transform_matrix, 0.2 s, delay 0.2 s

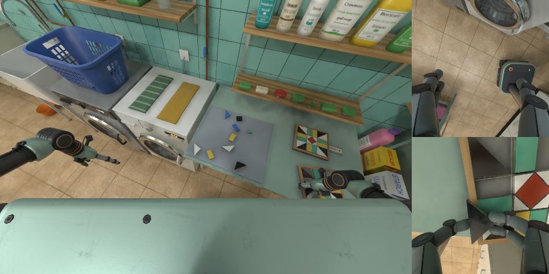R 241 -538 31, 0 0 -100, -22 -98 0, 28, tips 0 -24 129, 12 21 130, -12 21 130. L 345 511 157, 0 0 -100, 0 -100 0, 126, tips 0 75 145, 12 -74 147, -12 -74 147. Base. Camera 118 0 801, 50 0 -87, 0 -100 0
right matrix: 0.977 -0.215 0.001 0.241 -0.215 -0.977 0.002 -0.538 0.000 -0.002 -1.000 0.031; gripper: 0.028; thumb: 0.000 -0.024 0.129; index: 0.012 0.021 0.130; middle: -0.012 0.021 0.130
left matrix: 1.000 -0.001 -0.002 0.345 -0.001 -1.000 -0.002 0.511 -0.002 0.002 -1.000 0.157; gripper: 0.126; thumb: 0.000 0.075 0.145; index: 0.012 -0.074 0.147; middle: -0.012 -0.074 0.147
base: 0.000 0.000 0.000

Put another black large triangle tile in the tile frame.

right matrix: 0.709 -0.705 0.002 0.204 -0.705 -0.709 0.002 -0.568 0.000 -0.003 -1.000 0.031; gripper: 0.014; thumb: 0.000 -0.022 0.128; index: 0.012 0.018 0.129; middle: -0.012 0.018 0.129
